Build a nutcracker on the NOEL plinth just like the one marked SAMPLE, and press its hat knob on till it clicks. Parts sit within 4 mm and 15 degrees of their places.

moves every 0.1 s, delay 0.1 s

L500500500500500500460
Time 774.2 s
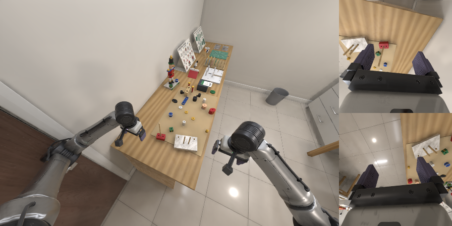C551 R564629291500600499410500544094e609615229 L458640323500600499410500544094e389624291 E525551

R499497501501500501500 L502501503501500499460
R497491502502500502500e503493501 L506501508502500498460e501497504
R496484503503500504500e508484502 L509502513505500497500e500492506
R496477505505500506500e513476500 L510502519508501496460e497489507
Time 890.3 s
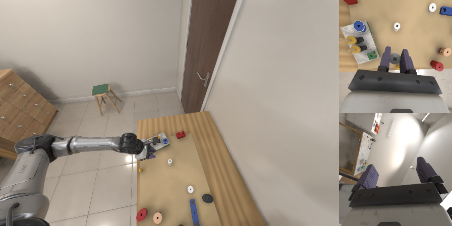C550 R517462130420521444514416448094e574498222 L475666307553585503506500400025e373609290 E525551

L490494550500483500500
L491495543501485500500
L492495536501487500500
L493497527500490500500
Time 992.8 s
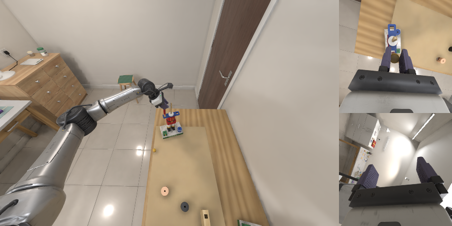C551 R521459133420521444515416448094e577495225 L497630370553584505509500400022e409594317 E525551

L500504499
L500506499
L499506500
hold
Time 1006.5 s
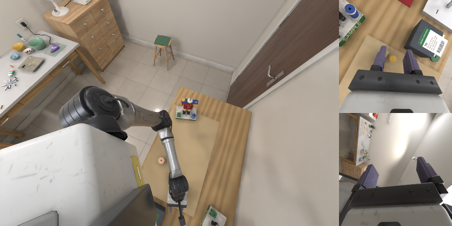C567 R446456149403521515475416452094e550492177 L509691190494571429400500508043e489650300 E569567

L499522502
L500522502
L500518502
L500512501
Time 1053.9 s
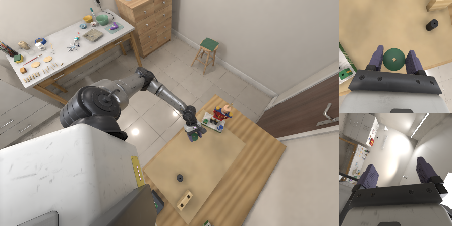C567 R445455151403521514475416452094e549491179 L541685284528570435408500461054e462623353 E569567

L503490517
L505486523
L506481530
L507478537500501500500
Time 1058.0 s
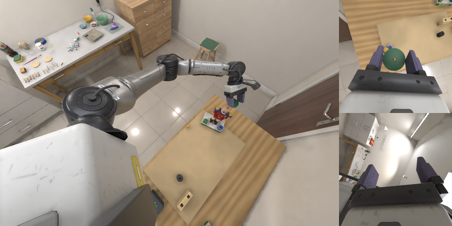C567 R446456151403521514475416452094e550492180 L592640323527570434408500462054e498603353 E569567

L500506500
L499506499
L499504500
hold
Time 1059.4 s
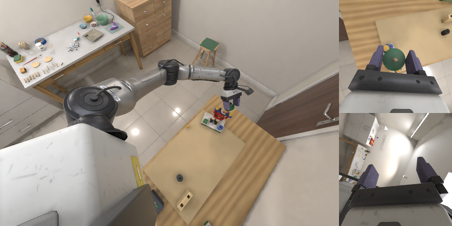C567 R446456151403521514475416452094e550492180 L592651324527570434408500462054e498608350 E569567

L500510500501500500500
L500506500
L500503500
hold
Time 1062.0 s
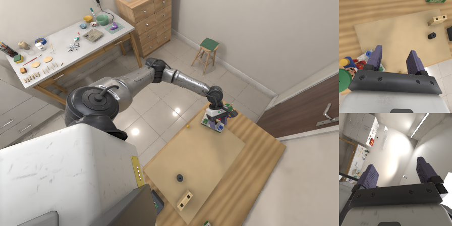C567 R446456151403521514475416452094e550492180 L567656294526571434407500464060e481613356 E569567

L473526462
L474524462500501500500
L475524461
L476526459499501500500
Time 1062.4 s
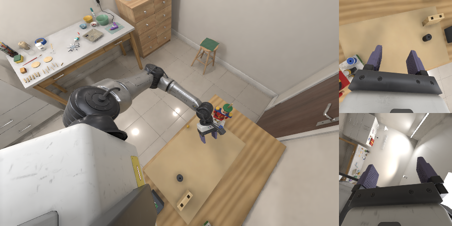C567 R446456151403521514475416452094e550492180 L556667277525571434406500465060e477620353 E569567

L475528459
L474529460500501500500
L475528463
L475527465500501500500
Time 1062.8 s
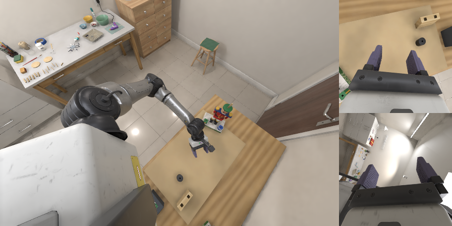C567 R446456151403521514475416452094e550492180 L545679259524570433406500466060e475630345 E569567

L475526464500501500500
L474526462
L473526461500501500500e490523474
L474525461e490522473
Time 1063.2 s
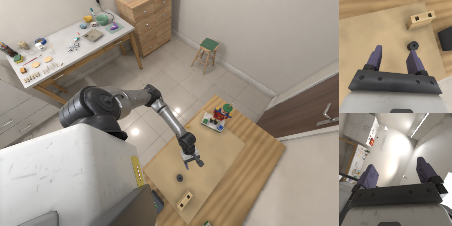C567 R446456151403521514475416452094e550492180 L534691243524570433406500467060e471641334 E569567

L477524463
L481521468
L484517476500501500500
L488512484
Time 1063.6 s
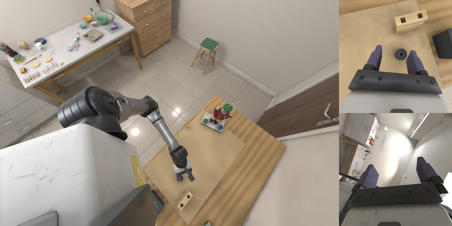C567 R445455149403521514475416452094e549491178 L523700225523570432405500468060e466649320 E569567

L492508490
L495504494
L497502497
hold
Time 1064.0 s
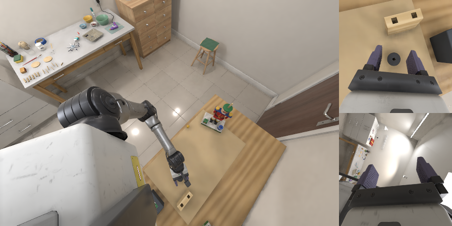C567 R445455149403521514475416452094e549491178 L519704219522570432405500469060e463651316 E569567

hold
hold
hold
L500504501
L499509501500501500500
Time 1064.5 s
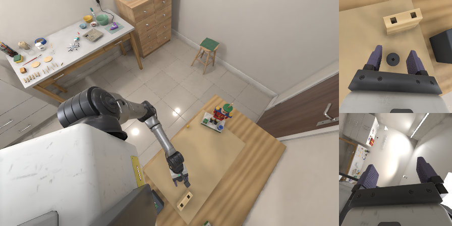C567 R445455149403521514475416452094e549491178 L518705219522570432405500469060e463652316 E569567

L499515501
L501519501500501500500
L501519501
L500515501
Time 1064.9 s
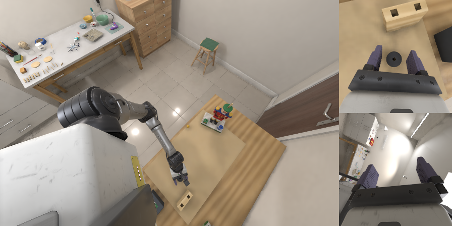C567 R445455149403521514475416452094e549491178 L518712219521570432404500470060e464652315 E569567

L499510501
L499506500
L500503499
hold
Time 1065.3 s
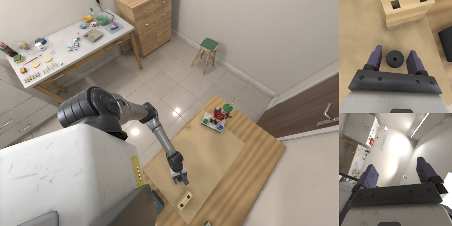C567 R445455149403521514475416452094e549491178 L518716220521570432404500470060e465652314 E569567

hold
L500500501501500500476
hold
L500500500
hold
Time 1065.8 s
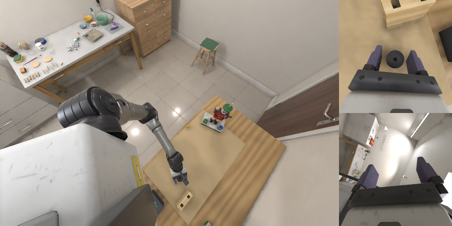C567 R445455149403521514475416452094e549491178 L518716220521571433404500470060e465652313 E569567

hold
hold
hold
hold
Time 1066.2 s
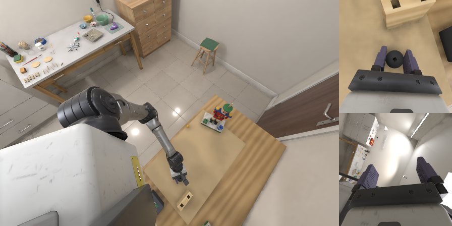C567 R445455149403521514475416452094e549491178 L518716220521571433404500470041e465652313 E569567

L500499500
L500494500
L500487500
L502479503
L503474506e503493513
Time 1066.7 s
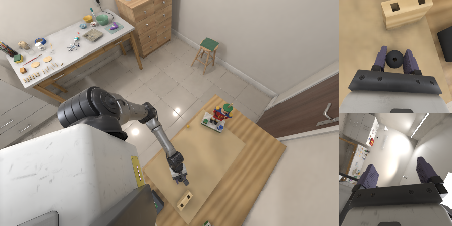C567 R445455149403521514475416452094e549491178 L518713220521571433404500470041e465652314 E569567

L505476509e505492514
L506481509
L503490505
L501497501
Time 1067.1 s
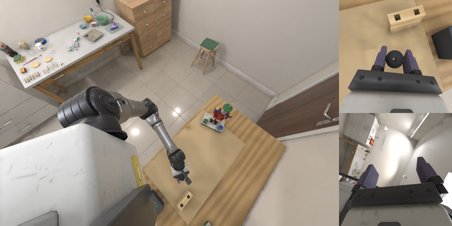C567 R446456151403521514475416452094e550492180 L521704225522571433405500470041e466650321 E569567

hold
hold
L504492506
L508483513
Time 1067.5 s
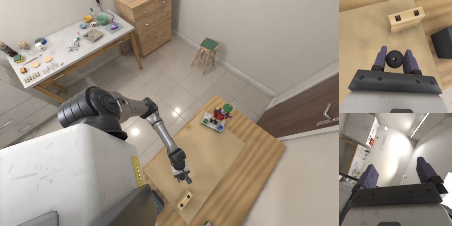C567 R446456151403521514475416452094e550492180 L521703225521571433405500470041e466650321 E569567

L513478523
L516475530499499500500
L519475536
L522476539
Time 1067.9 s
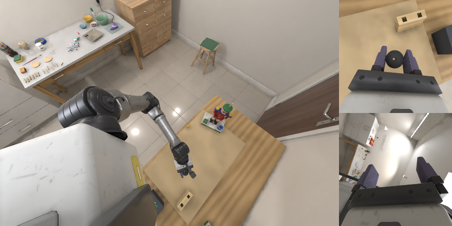C567 R446456151403521514475416452094e550492180 L526694234522570432405500469041e469645330 E569567

L524475541500499500500
L524475542
L523475542
L525474541500499500500
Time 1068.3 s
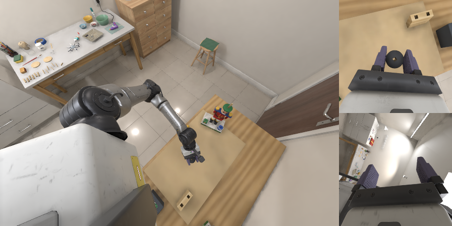C567 R446456151403521514475416452094e550492180 L536683252523570433405500468041e472634343 E569567

L525475542
L523477543
L523478543500499500500
L523478542
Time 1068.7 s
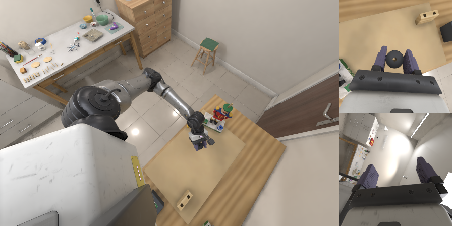C567 R446456151403521514475416452094e550492180 L546673269523570433405500467041e474622352 E569567

L524477543
L525475544500499500500
L526475543
L526476541
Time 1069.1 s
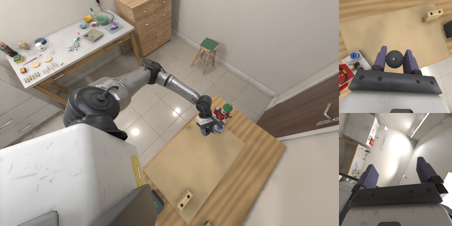C567 R446456151403521514475416452094e550492180 L557662290524570433406500466041e474614358 E569567

L525476542500499500500
L524476543
L523477542501499500500
L525477541
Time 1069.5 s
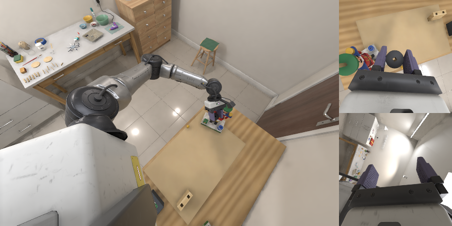C567 R446456151403521514475416452094e550492180 L568651309525570433406500465041e478608360 E569567

L527475541500499500500
L527474540
L526475534
L523479524501499500500
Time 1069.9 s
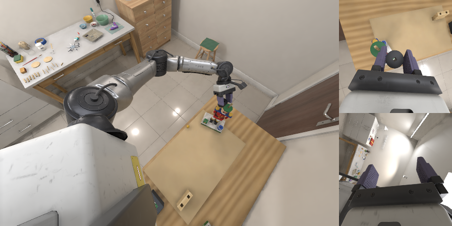C567 R446456151403521514475416452094e550492180 L579640327526570433407500464041e486602359 E569567

L519485510
L515491498
L509496494
L504499495
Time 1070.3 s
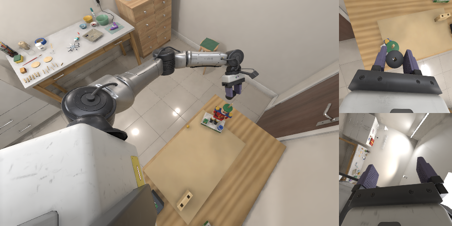C567 R446456151403521514475416452094e550492180 L588633333526571434407500463041e495598357 E569567

hold
L500501499
hold
hold
hold
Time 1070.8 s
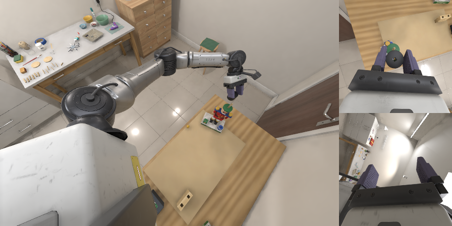C567 R446456151403521514475416452094e550492180 L589633332526571434407500463041e496598356 E569567

L501500496500499500500
L503500491
L505501486500499499500
L506501484e504499498
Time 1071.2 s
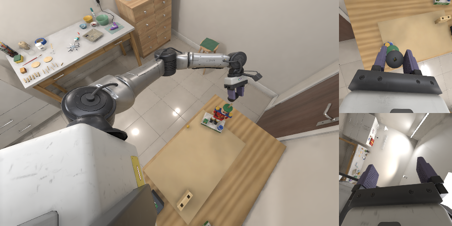C567 R446456151403521514475416452094e550492180 L590633329527571435407500462041e496599356 E569567

L504502487500499500500
L503502492
L501504496
L501504498
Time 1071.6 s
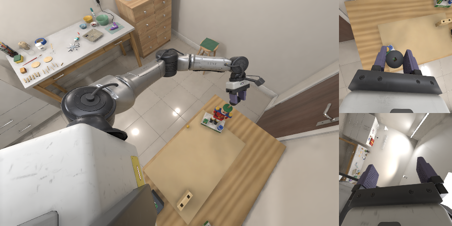C567 R446456151403521514475416452094e550492180 L592634324528571435408501461041e497599355 E569567

L500504500
L500505501
L500506501
L500506500
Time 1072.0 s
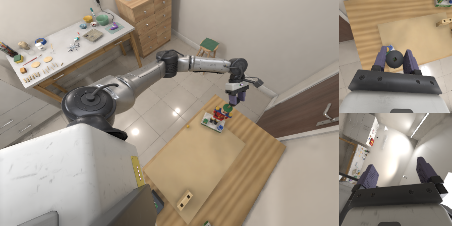C567 R446456151403521514475416452094e550492180 L592636324528571435408501461041e497600355 E569567

L500504499
hold
hold
hold
L499505501
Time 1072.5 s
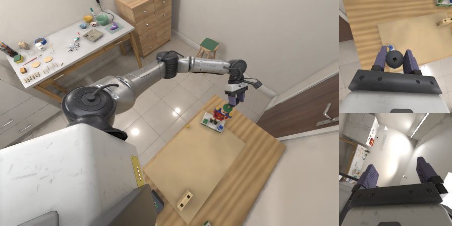C567 R446456151403521514475416452094e550492180 L592638324528571435408501461041e497601354 E569567

L499510501
L499517500
L500522500
L500521500
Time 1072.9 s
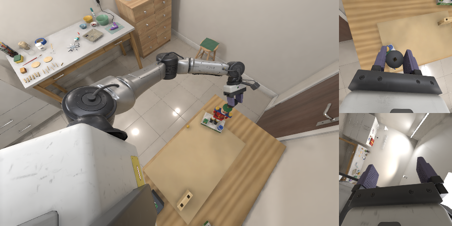C567 R446456151403521514475416452094e550492180 L591642324528571435408501461041e497602353 E569567

L500516501
L500509501
L500504501
L500502500
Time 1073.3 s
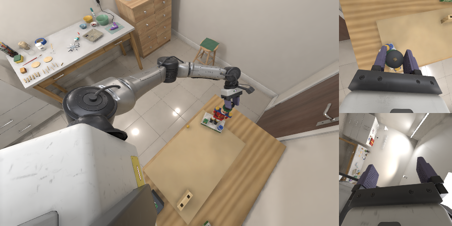C567 R446456151403521514475416452094e550492180 L591649324528570435408501461041e498605352 E569567

hold
hold
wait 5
L500501500500500501514
L500501500500500500509
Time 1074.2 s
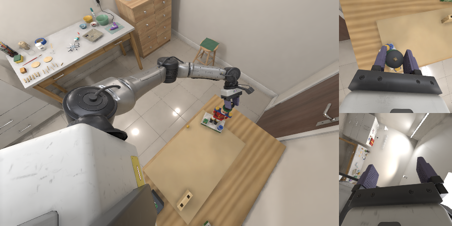C567 R446456151403521514475416452094e550492180 L592649324528570435408501461041e498606352 E569567

L499501500500500500500
hold
hold
L501499500
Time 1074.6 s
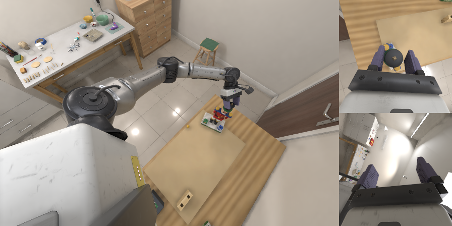C567 R446456151403521514475416452094e550492180 L591650324528570435408501461050e498606352 E569567

hold
L499498503
L497495508
L492496514
L487500518500500500491
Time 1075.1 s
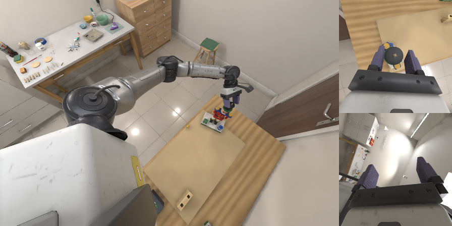C567 R446456151403521514475416452094e550492180 L590648327528570435408501461050e497605352 E569567

L479508519
L471517519
L465527518
L464533516
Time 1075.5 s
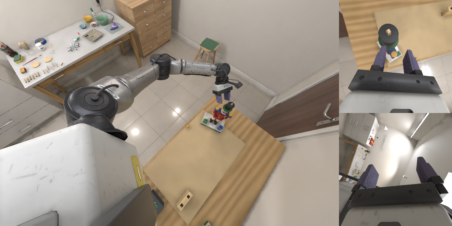C567 R446456151403521514475416452094e550492180 L580653335528571435408501461041e489606356 E569567

L465537512
L465540508
L466543501504500502500
L467544495510499504500
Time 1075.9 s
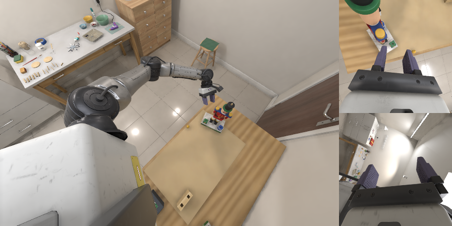C567 R446456151403521514475416452094e550492180 L564670339528571435408501461041e476611359 E569567

L470544488514499506500
L472545480515499507500
L476542472515499507500
L477538468515499507500
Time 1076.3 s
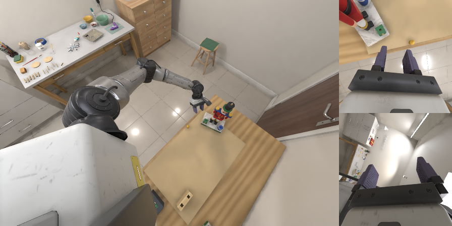C567 R446456151403521514475416452094e550492180 L551690333521585452408500460041e468614359 E569567

L479534469514499506500
L481531470513499506500
L484526473512500505500
L487519478510500504500
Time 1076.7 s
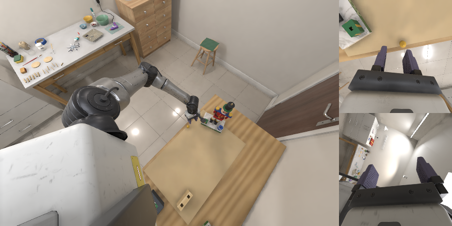C567 R446456151403521514475416452094e551492180 L542705319513595471409500459041e469619356 E569567

L490513485507499503500
L493509491505500502500
L496506496
L499504498501500501500
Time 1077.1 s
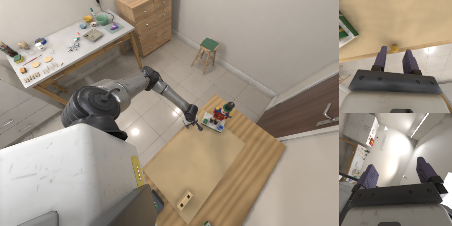C567 R446456151403521514475416452094e550492180 L538710313510598481409501459041e471623353 E569567

hold
hold
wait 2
L500501500
L500505501
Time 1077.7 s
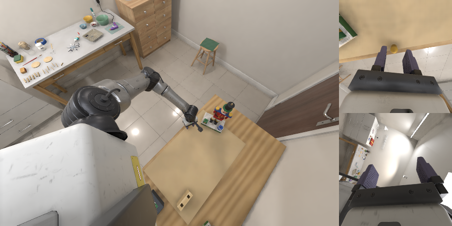C567 R446456151403521514475416452094e550492180 L538711313509598481409500458041e471623352 E569567

L500510501
L501516501
L501519500
L501519500
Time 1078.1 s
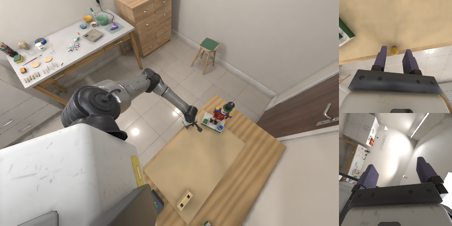C567 R446456151403521514475416452094e550492180 L539715314509598481409500458041e472625350 E569567

L501516500
L500511500
L500505500
L500502501
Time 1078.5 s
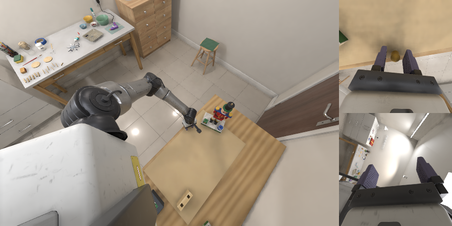C567 R446456151403521514475416452094e550492180 L539722313509598481409500459041e474628347 E569567

hold
hold
L500500500500500500460
hold
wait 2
